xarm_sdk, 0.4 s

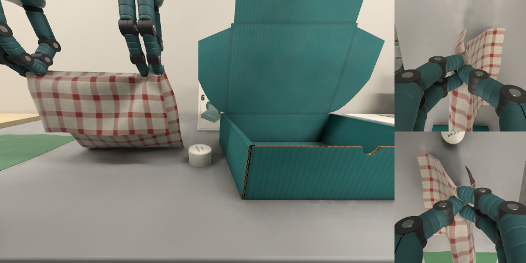R 425 74 186, 1 0 -100, -100 2 -1, 0, tips 0 -5 146, 12 5 147, -12 6 147. L 424 265 185, 0 0 -100, 100 -2 0, 0, tips 0 6 145, 12 -5 147, -12 -3 146. Base. Head 0 19. Camera 189 0 154, 95 0 -32, 0 -100 0
right.set_servo_cartesian([425.5, 73.9, 186.5, -179.5, -0.1, -91.3])
right.set_gripper_position(0)
right.move_thumb(0.0, -5.0, 146.2)
right.move_index(11.5, 4.7, 146.8)
right.move_middle(-11.5, 6.0, 147.0)
left.set_servo_cartesian([423.9, 264.8, 185.5, 179.8, -0.1, 88.9])
left.set_gripper_position(0)
left.move_thumb(0.0, 6.0, 145.5)
left.move_index(11.5, -4.8, 146.8)
left.move_middle(-11.5, -3.2, 146.4)
base.move(0.0, 0.0, 0.0)
head.move(0.0, 19.0)

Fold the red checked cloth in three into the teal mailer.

right.set_servo_cartesian([411.7, 38.9, 274.3, -179.8, -0.4, -91.1])
right.set_gripper_position(2)
right.move_thumb(0.0, 21.6, 130.4)
right.move_index(11.5, -14.5, 136.9)
right.move_middle(-11.5, -14.5, 136.7)
left.set_servo_cartesian([408.8, 229.8, 272.8, 180.4, 0.0, 89.2])
left.set_gripper_position(2)
left.move_thumb(0.0, -18.9, 130.5)
left.move_index(11.5, 14.9, 136.1)
left.move_middle(-11.5, 15.0, 136.0)
head.move(0.1, 19.0)
